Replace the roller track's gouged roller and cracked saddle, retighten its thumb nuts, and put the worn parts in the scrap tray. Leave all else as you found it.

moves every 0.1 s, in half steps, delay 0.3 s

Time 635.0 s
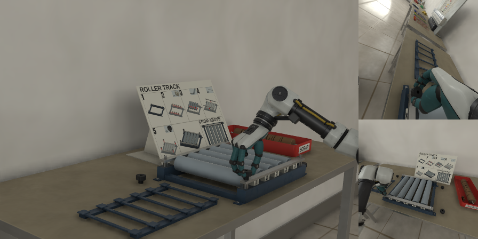C511 R555609627500600500411500455022t515527624i524564625m505565625r490542556l478542551e638584601

R501498498502566499500t502531488i497482494m501483493
R501498498502566499500t502535485i497480492m500481491
R501498498502566499500t502534486i497481493m499482492
R501498498502566499500t503535485i497480492m499481491
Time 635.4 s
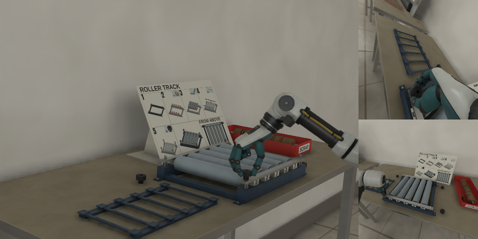C511 R555609627500600500400500497022t516527624i524565625m506565625r490543556l478542550e642589593

R502498499499566498500t502528490i497484495m499484494
R502498499499566498500t502527490
R502498499501564498500t503531488i497483494m499483493
R503498497502566499500t503535485i496481492m499481491
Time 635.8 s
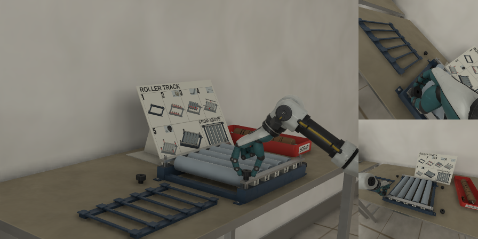C511 R555609627499600500408499540022t515528624i525564625m507566626r490543555l478542550e639592580

R503498497502566499500t504538482i496479491m498479490
R501498498501566498500m498479490
R502498499501558498500i496479492
R504498499499548498500
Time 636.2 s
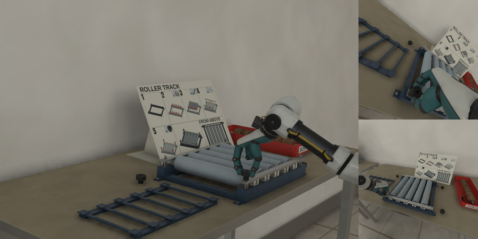C511 R555609627499600500434500575022t515527624i524564625m507566626r490543555l478542550e633592569

R504498499500532500500t503532488i497482494m500483493
Rt503531488
Rt503535485i497480493m499481492
Rt504539482i496479491m499480490
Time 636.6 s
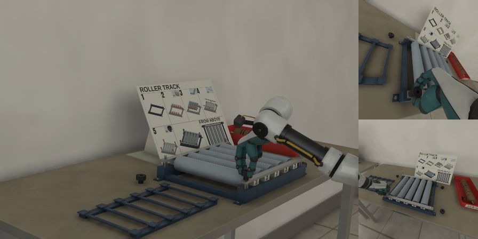C511 R555609627500600500464500593022t515528624i524565625m506565625r490543555l478542550e627590563

hold
Rt503530488i497484494m499484493
Rt500511497i499494498m499494498
Rt500499500i500501500m499501500
